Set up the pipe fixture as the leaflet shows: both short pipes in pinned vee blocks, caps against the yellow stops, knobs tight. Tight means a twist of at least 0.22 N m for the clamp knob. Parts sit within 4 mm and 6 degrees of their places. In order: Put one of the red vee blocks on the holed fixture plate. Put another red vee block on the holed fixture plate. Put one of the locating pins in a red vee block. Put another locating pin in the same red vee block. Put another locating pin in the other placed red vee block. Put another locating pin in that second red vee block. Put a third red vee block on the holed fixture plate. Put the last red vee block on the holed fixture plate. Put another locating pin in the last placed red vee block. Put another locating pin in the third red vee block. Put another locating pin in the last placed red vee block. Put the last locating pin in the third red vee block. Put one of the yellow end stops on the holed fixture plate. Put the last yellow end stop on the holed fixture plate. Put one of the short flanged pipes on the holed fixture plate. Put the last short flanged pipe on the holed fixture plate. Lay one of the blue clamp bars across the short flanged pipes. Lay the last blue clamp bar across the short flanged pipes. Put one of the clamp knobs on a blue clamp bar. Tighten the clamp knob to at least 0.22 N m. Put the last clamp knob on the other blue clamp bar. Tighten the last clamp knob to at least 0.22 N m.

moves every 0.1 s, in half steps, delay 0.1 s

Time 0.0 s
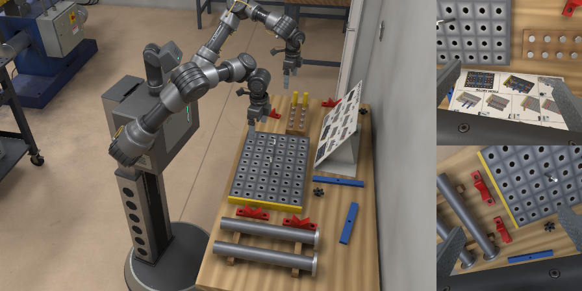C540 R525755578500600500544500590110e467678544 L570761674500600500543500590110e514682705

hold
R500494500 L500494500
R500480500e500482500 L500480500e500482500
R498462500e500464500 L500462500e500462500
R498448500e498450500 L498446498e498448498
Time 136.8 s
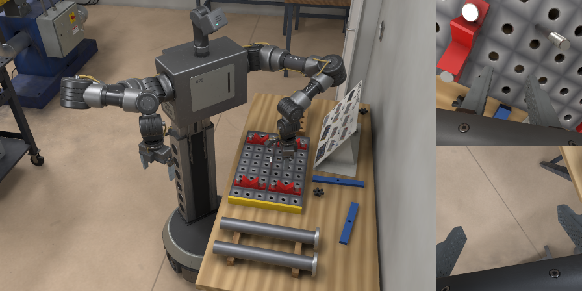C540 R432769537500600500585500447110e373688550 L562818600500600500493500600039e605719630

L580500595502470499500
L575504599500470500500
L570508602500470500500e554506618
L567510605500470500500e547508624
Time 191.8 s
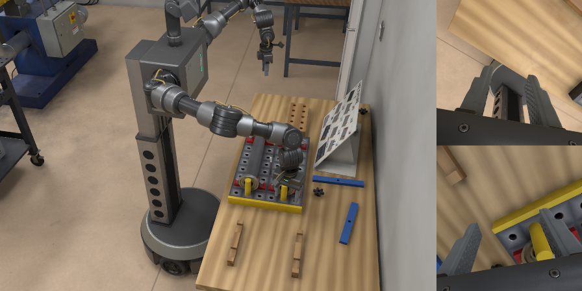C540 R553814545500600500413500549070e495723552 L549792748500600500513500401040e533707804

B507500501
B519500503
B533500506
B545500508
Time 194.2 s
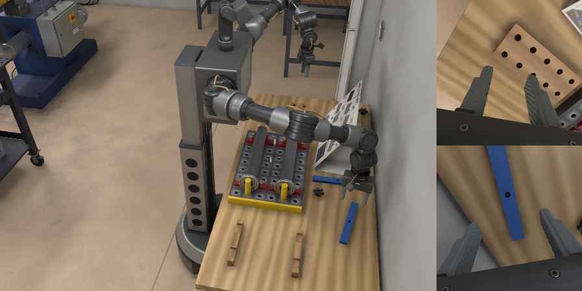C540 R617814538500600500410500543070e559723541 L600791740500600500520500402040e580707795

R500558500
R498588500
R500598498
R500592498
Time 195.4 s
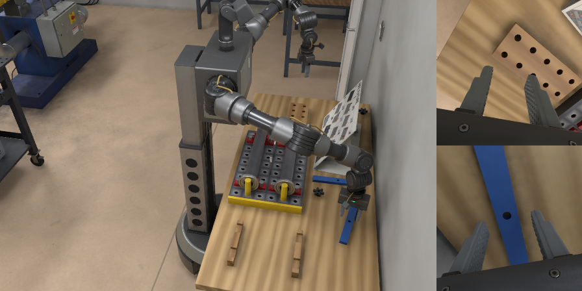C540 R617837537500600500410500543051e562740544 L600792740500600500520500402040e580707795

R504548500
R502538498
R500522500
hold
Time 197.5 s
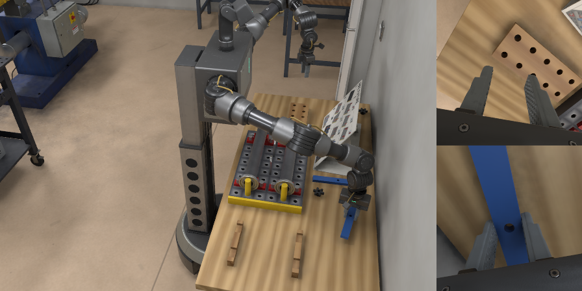C540 R618838537500600500410500543029e562740545 L600792740500600500520500402040e580707795

R498494504 L498496500
R485482520500504500500e488474484 L498478502
R473468541500508500500 L498458502e486472500
R456454563500510500500 L498448502e480458498
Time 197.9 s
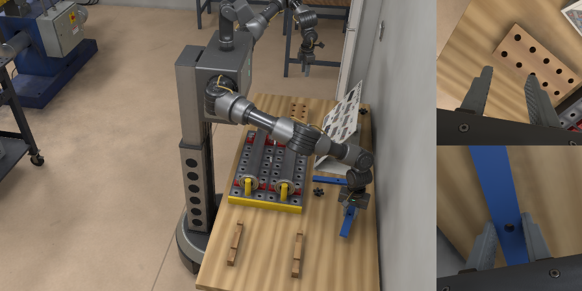C540 R616835541500600500411500545029e561736542 L600788740500600500520500402040e579704796

R444448580500512500500 L496452502e482462498
R437444587502512500500 L498470500
R439444589502514500500 L500488500
R441444588502514502500
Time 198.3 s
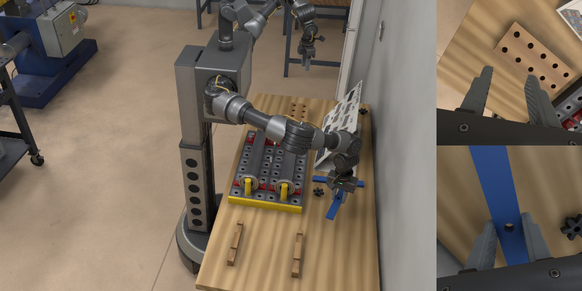C540 R605825556501600500415501552029e554729535 L599781740500600500520500402040e576699795

R441444590500514502500
R439444589500512502500e498454504
R437446589502514500500e504444515 L498498502
R438446593502514502500
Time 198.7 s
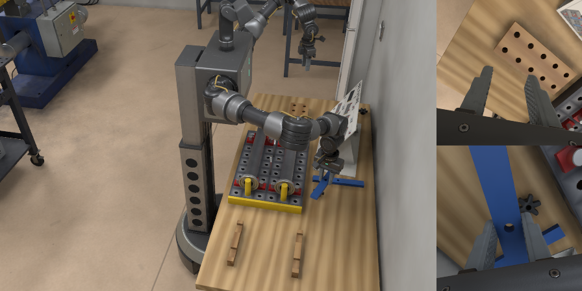C540 R593815573501600499420501560029e553721535 L600782740500600500520500402040e576700795

R446448598502514502500
R461458604502512502500e536454553
R477464610500514502500e548452570
R494474616500514502500e558464586
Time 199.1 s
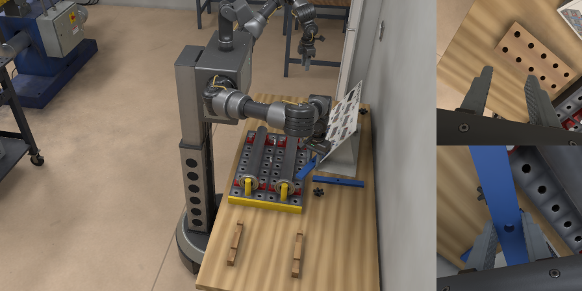C540 R585806592501600500426501567029e559713543 L599781740500600500520500402040e576700795

R506480622500514500500e561482594
R518488619502514500500e559492598
R524492618502514500500e554496603
R528494616502514500500
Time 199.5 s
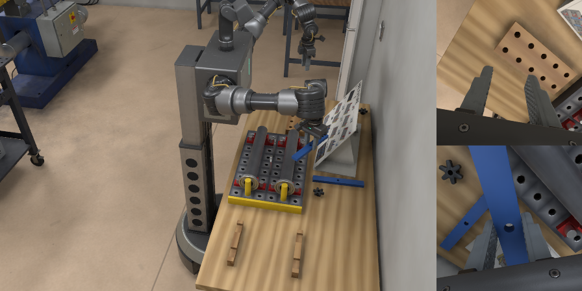C540 R588804615500600500433500574029e570710562 L600781741500600500520500402040e576699795

R528492618500512500500
R530490618500512500500
R528490618500514498500
R529492614500514498500e522500605
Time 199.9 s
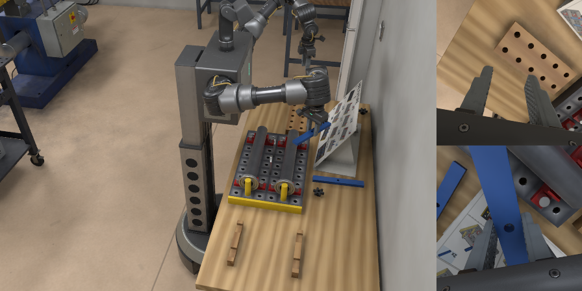C540 R593803637500600500439500580029e577711583 L600782741500600500520500402040e576700795

R527492608500512498500e515500607
R524494589500510500500e509502590
R516496568502508500500e504504567
R510498537
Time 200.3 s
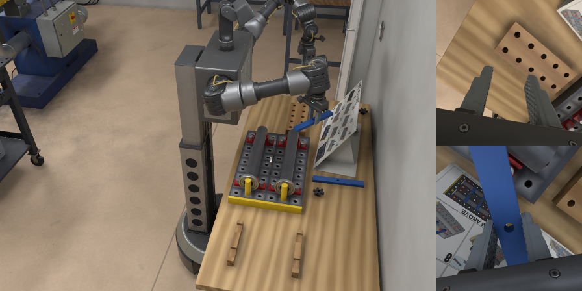C540 R597802654500600499445500583029e579711598 L600782741500600500520500402040e576699795

hold
R500498500500500498500
hold
hold
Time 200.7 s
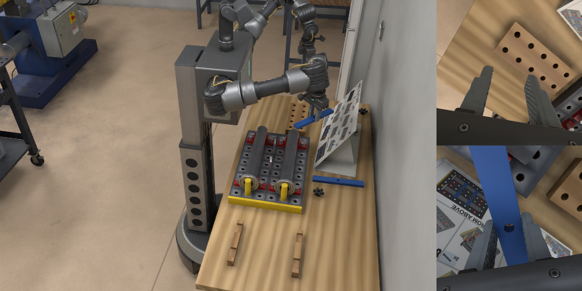C540 R598802657500600500446500584029e579712603 L600781740500600500520500402040e576700795

R500498500
hold
R502498498 L502502498
hold
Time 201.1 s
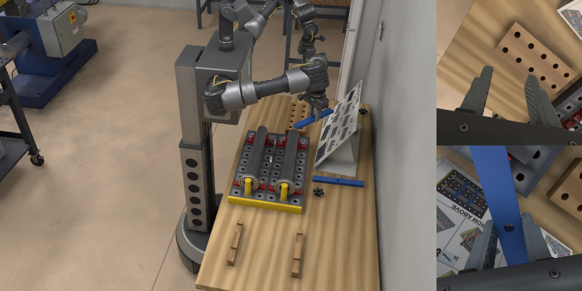C540 R598802657500600500446500584029e580712603 L600782741500600500520500402040e576700795

hold
hold
hold
B499500497
B497500489
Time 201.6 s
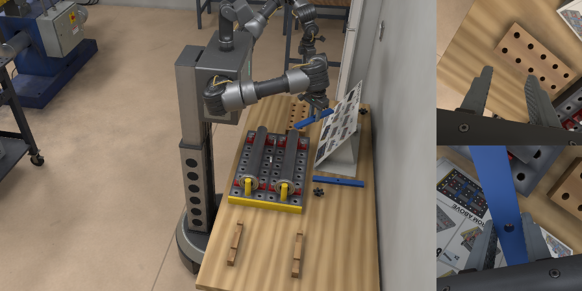C540 R598802657500600500446500584029e579712603 L600782740500600500519500402040e577700795

B494500476
B490500462
R496498496 L498496496 B486501450
B484501441
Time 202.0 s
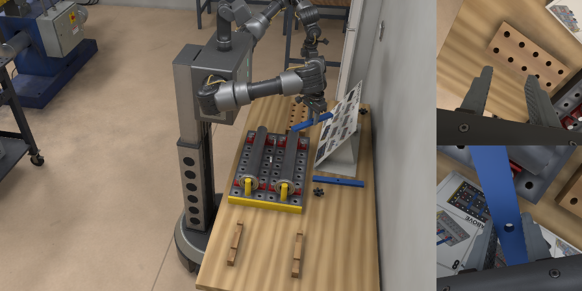C540 R594802649500600500453500588029e573712598 L603782732500600500512500401040e582700790

R496498496 L498498496 B482501434
R498498498500502500500 B480501428
B478502422
L498498500 B478502421
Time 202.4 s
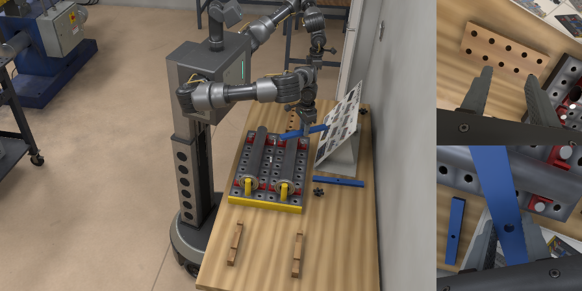C540 R580802630500600500472500596029e550712585 L605782710500600500492500400040e596700772

B478502421
B479501425
B481501431
B483501436
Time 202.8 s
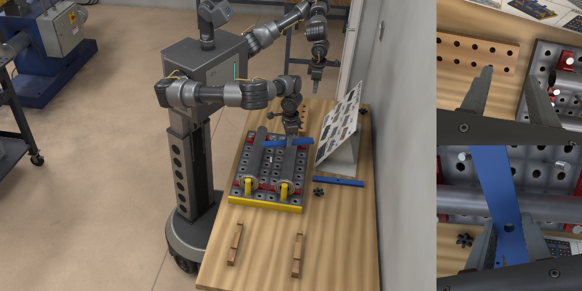C540 R560802613500600500495500600029e521712575 L602782685500600500469500405040e608699747

B485501445
R503498501 B487501455
L499500503 B491501468
B495500481
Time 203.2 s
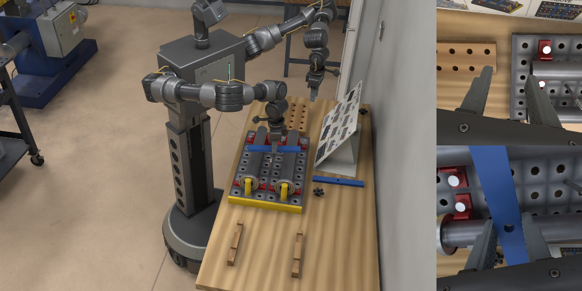C540 R544802604500600500511500599029e496712573 L597782668500600500454500411040e613700725

hold
R504498502500498500500 L504502502
hold
hold
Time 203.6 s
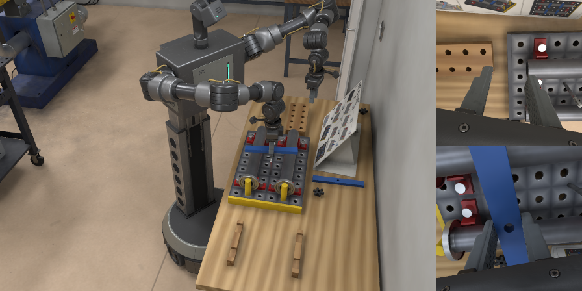C540 R543802603500600500511500599029e494712573 L597782667500600500453500412040e613700724

hold
R498510501500508500500
R499522503500516500500
R502530503500518500500
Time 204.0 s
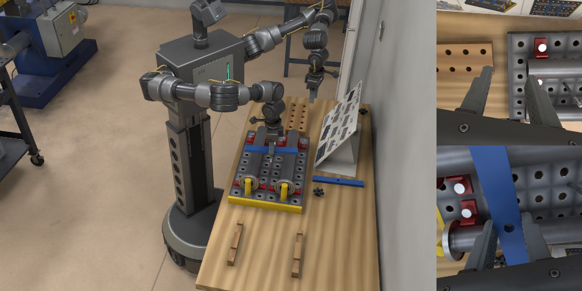C540 R543804604500600500516500599029e495713573 L597782667500600500453500412040e613700724

R501526502500514500500
R500514500500508500500
hold
hold
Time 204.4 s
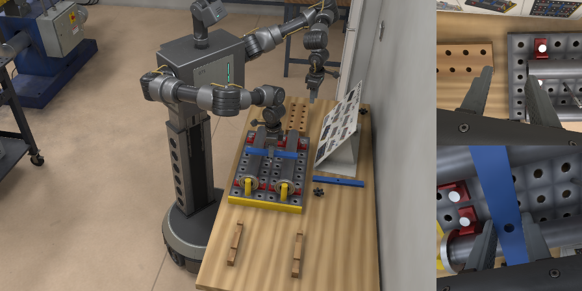C540 R544807604500600500522500597029e495716573 L597782667500600500453500412040e613700724

hold
hold
R499504498
R499510498
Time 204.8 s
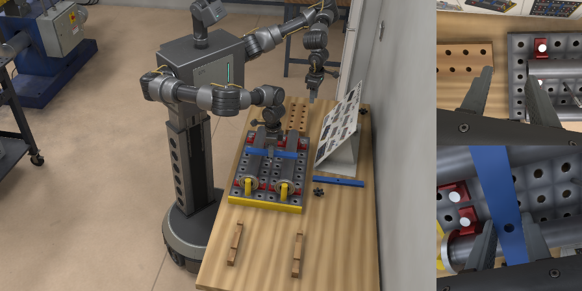C540 R544808604500600500522500597029e495717573 L597782667500600500453500412040e613700724

R499514498
R500512500
R500508500
hold
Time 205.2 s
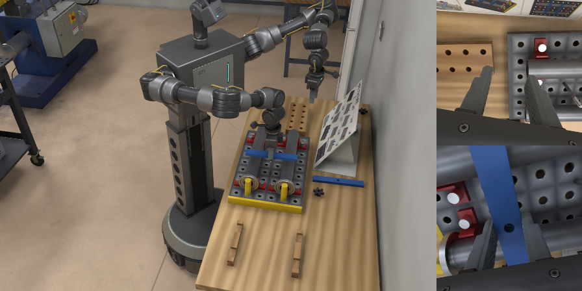C540 R543810603500600500522500597029e496719573 L597782667500600500453500412040e613700724

hold
R498498501
R498498501502502499500
hold
hold
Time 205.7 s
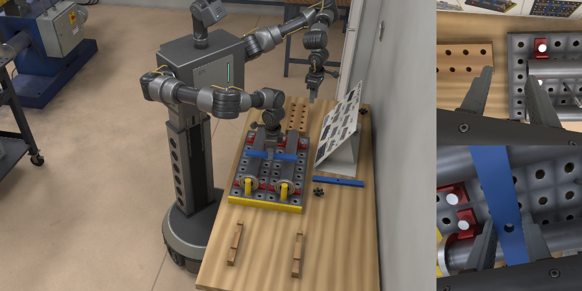C540 R543810603501600500523500597029e496719572 L597782667500600500453500412040e613700724

R500510500
R498520501
R498528501
R500526500
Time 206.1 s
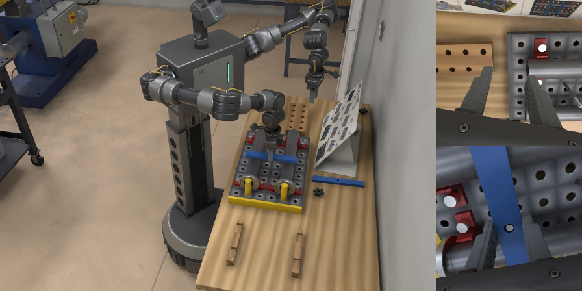C540 R543814604501600501523499597029e496721572 L597782667500600500453500412040e613700724

R500524500
R499518498
R499508498
hold
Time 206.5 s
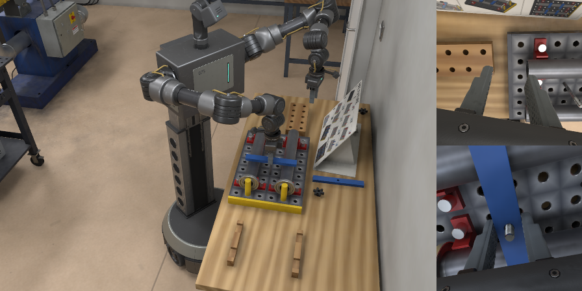C540 R543817603500600501523499597029e496724572 L597782667500600500453500412040e613700724

hold
R498502501499500498516 L498510475500498496500
R498498501 L497522447499496491500
R494474499 L497538417499494487500
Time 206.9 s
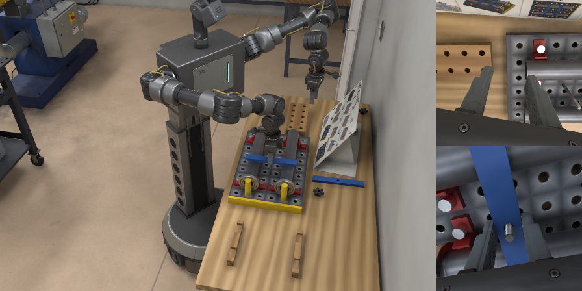C540 R543817604501600500523500597040e496724572 L597784663503600500455501411040e614699719

R485450491e484456489 L496546401498494485500
R451442482 L495552394497492483500
R416450475 L495552394495492482513
R389464466 L496554393495492482500
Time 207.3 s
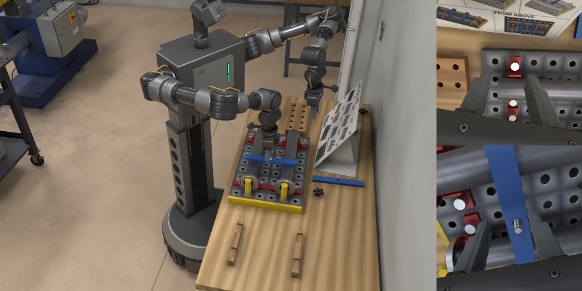C540 R535808601501600500523500597045e490716566 L597793644513599499459504409042e613699693

R384474462 L496552393495492482500e469520368
R382484456e413468441 L497554391495492482500
R383490453e409458449 L499552394497492481500
R386494447e401466449 L500554396497492481500
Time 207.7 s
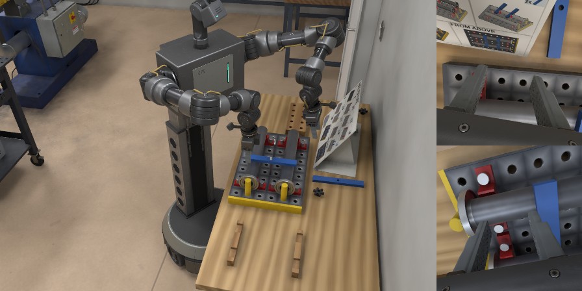C540 R513804593502600500523500597045e473710554 L596804623525597498465507407053e606704668

R388500443e397490449 L501554397497494481500
R389506437e390504449 L509558398497494481500
R392510434e383510453 L518562406498492482500
R393510432e379510463 L543568426498492482500
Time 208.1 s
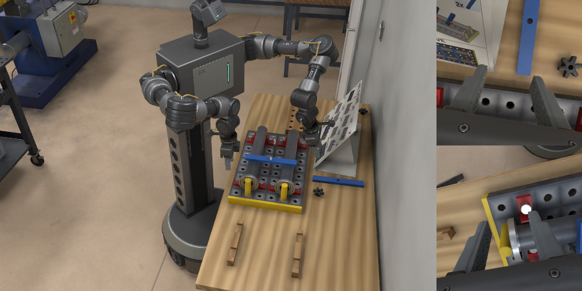C540 R493805581501600500523500597045e452709544 L598815605536593499470511405053e596714648

R396508433499500503500 L564574448497492481500
R397506438 L583574474497494481500e493584478
R396504440 L588570489498494482500e503582493
R394504437 L579560497498494485500
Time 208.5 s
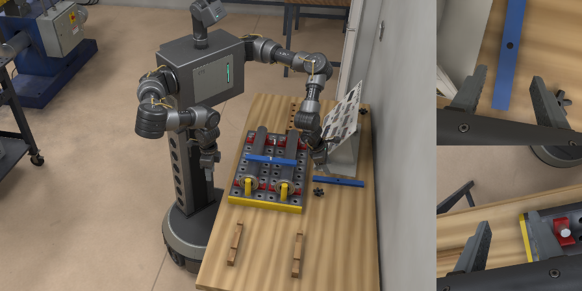C540 R473806569501600500523500597045e426712539 L611829597546589501476513404053e592729642

R393504435 L561544499499496487500
R393504435 L535524499
R398504439e370518523 Le508526509
R414504450e393514525
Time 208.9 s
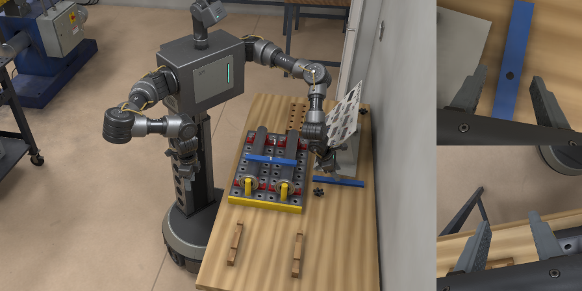C540 R453807556501600500523500597045e398716541 L619835597551586501479514403053e592736641

R436504462
R466504479
hold
hold
